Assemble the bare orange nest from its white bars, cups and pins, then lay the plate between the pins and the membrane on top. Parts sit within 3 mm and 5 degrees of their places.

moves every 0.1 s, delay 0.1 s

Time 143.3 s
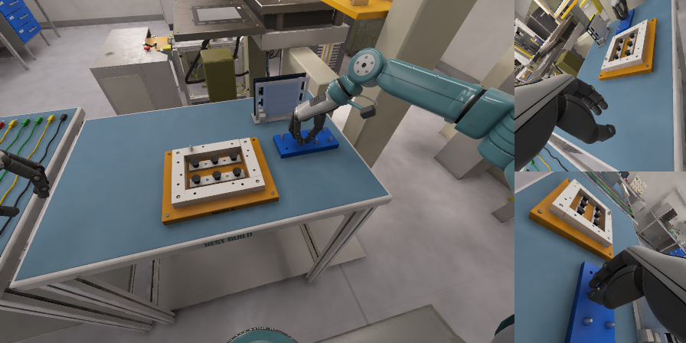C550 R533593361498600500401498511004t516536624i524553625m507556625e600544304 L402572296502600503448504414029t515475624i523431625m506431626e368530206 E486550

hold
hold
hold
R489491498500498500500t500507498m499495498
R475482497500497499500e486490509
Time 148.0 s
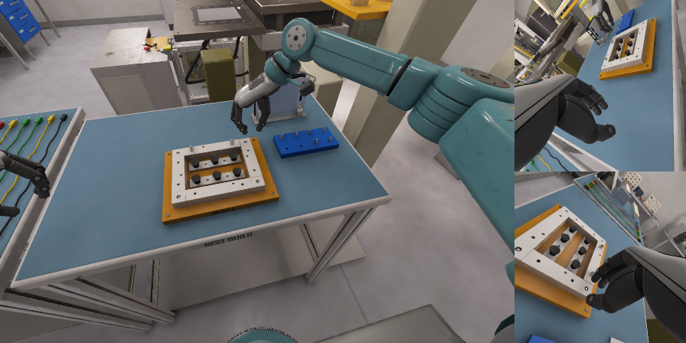C550 R504583359500600502400500493021t515529624i524565626m507565626e578540314 L402572296502600503448504414029t515475624i523431625m506431626e368530206 E486550

R562503508499500501500e537503488
R562504509e533503487
R563507510499500500500e528502487
R560511509499500500500
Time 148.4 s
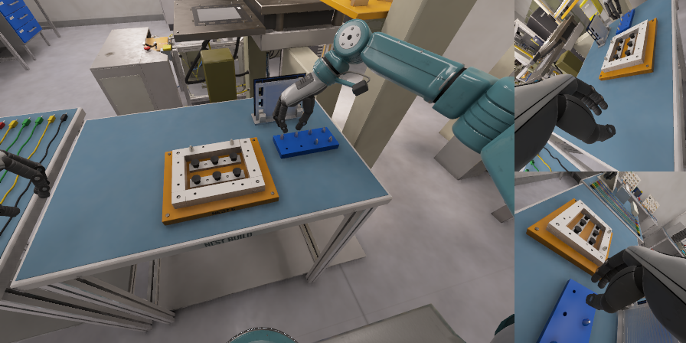C550 R527584363498600501400498493021t515529624i524565626m507565626e590541310 L402572296502600503448504414029t515475624i523431625m506431626e368530206 E486550

R545515506499500500500
R529518503
R513512501
R504505500
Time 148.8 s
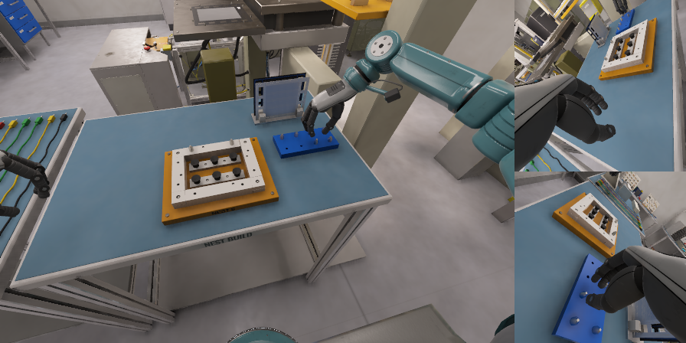C550 R545591365498600500400498493021t515529624i524565626m507565626e598544305 L402572296502600503448504414029t515475624i523431625m506431626e368530206 E486550

hold
hold
R498508499
R497516497499500500500
R498518497
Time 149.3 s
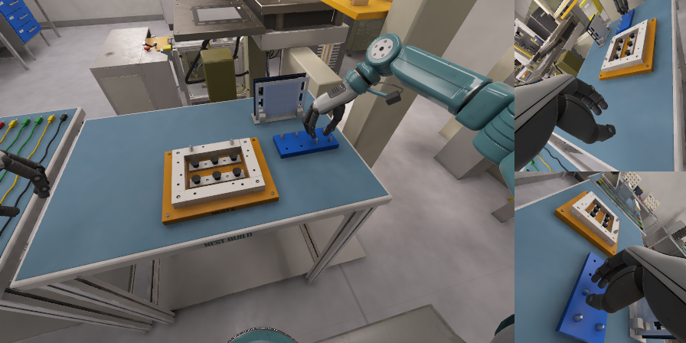C550 R545594364498600500400498493021t515529624i524565626m507565626e598545305 L402572296502600503448504414029t515475624i523431625m506431626e368530206 E486550

R499514499
R500508499
hold
hold
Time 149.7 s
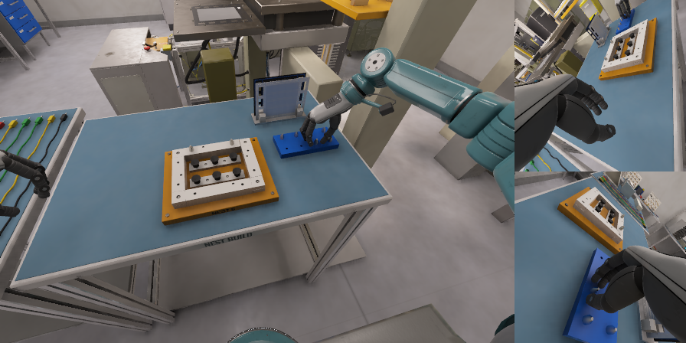C550 R544598364498600499400498493021t515529624i524565626m507565626e597547305 L402572296502600503448504414029t515475624i523431625m506431626e368530206 E486550

hold
Rt500506500i500493500m500494500
hold
Rt500506500i500492499m500494500
Rt500506500i500492499m500494500
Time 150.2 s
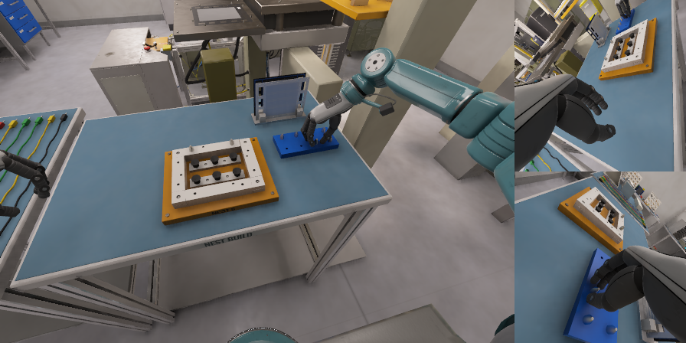C550 R544598364498600499400498493012t515532625i524559626m507560626e598547305 L402572296502600503448504414029t515475624i523431625m506431626e368530206 E486550

Rt500506500i500493500m500494500
Rt500506500i499495500m500496500
Rt500505498i499499499m499497498
Rt501508497i499499498m499496497
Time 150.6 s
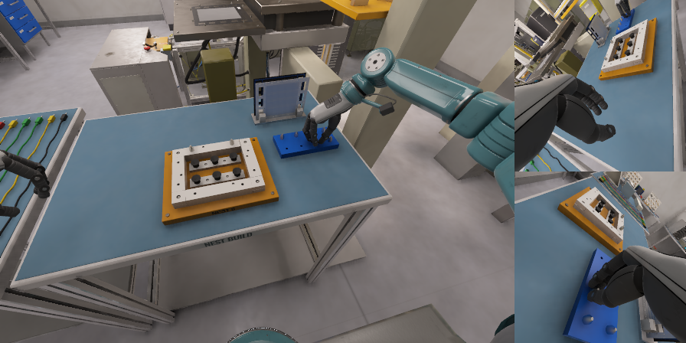C550 R544598364498600500400498493004t515535626i524552626m507556627e598547305 L402572296502600503448504414029t515475624i523431625m506431626e368530206 E486550

Rt501509496
Rt501509497i499497499m500494498
Rt500508498
hold
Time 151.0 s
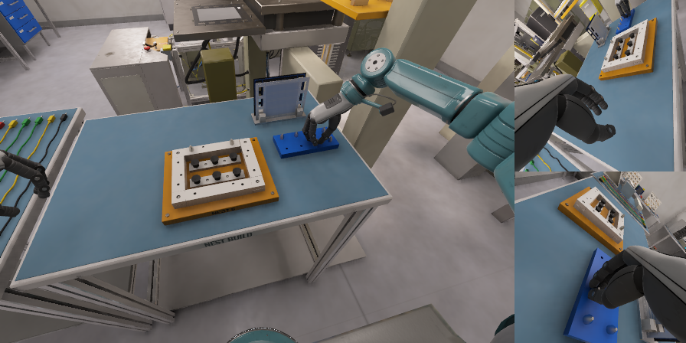C550 R544598364498600499400498493003t516537624i524553625m506556626e598547305 L402572296502600503448504414029t515475624i523431625m506431626e368530206 E486550

hold
R500500500
R500499500
R500495500
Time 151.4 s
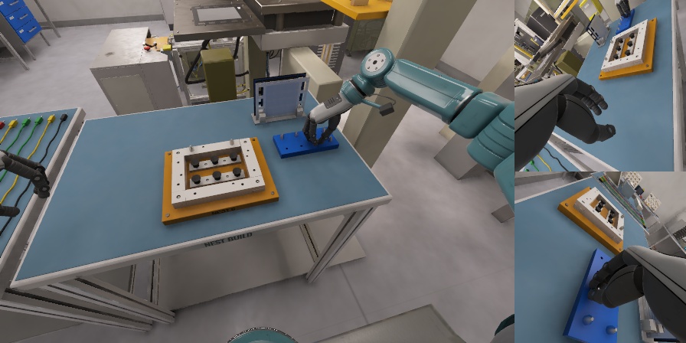C550 R544598364498600499400498493003t516536625i523552625m507556626e598547305 L402572296502600503448504414029t515475624i523431625m506431626e368530206 E486550

R500491500
R500487499
R501486499t499508497i500498499
R501490500
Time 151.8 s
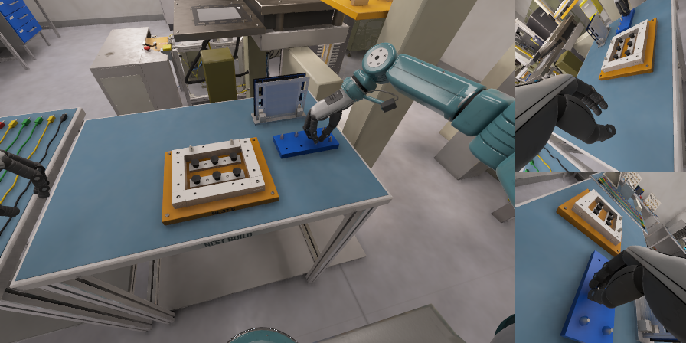C550 R544594363498600499400498493003t516536625i523552625m507556626e598545305 L402572296502600503448504414029t515475624i523431625m506431626e368530206 E486550

R500496500
hold
hold
R488492497500499501500e498495502
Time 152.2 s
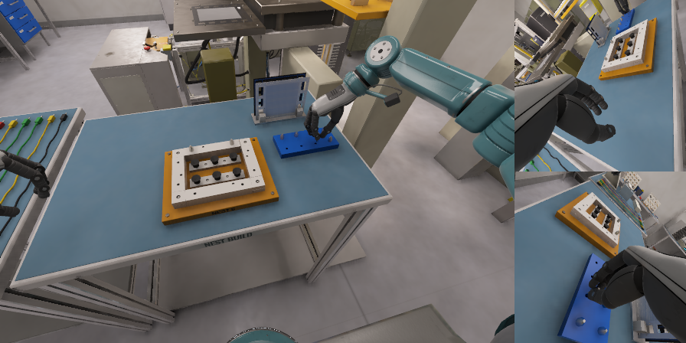C550 R544592363498600499400498493003t516536624i524552625m507556626e598544305 L402572296502600503448504414029t515475624i523431625m506431626e368530206 E486550

R472484493501498501500e495491504
R455482488501497501500
R443485485501497501500t498508498i500499500m499493497
R438490483501497501500
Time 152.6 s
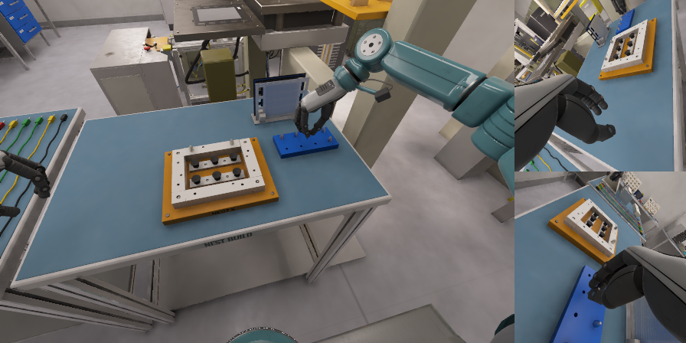C550 R530587360497600500401497490003t516536624i524552625m507556626e594542308 L402572296502600503448504414029t515475624i523431625m506431626e368530206 E486550

R437492482501497502500e473498513
R436493482501497502500e469496513
R435494483501497501500e462497513
R436496484500497501500e458498511
